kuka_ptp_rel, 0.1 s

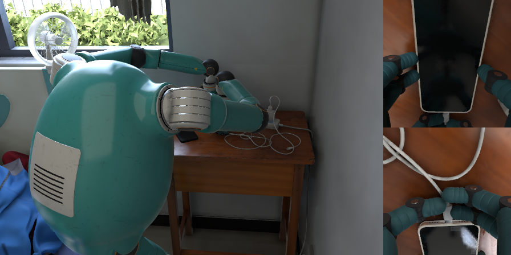R joints 78 26 -50 73 -122 96 80, 544 -49 744, -2 0 -100, -90 44 2, 0, tips 0 -10 128, 12 4 129, -12 11 131. L joints 99 30 -82 62 -94 76 27, 588 44 763, 1 0 -100, 89 -45 1, 68, tips 0 44 145, 12 -41 146, -12 -41 146. Torso joints 420. Base. Camera -654 -791 1585, 69 53 -50, 58 -81 -5

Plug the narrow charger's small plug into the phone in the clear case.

R: PTP_REL {A1 0.05, A2 0.25, A3 -0.14, A4 0.14, A5 0.25, A6 -0.33, A7 -1.60}
L: GRIP(53.3)
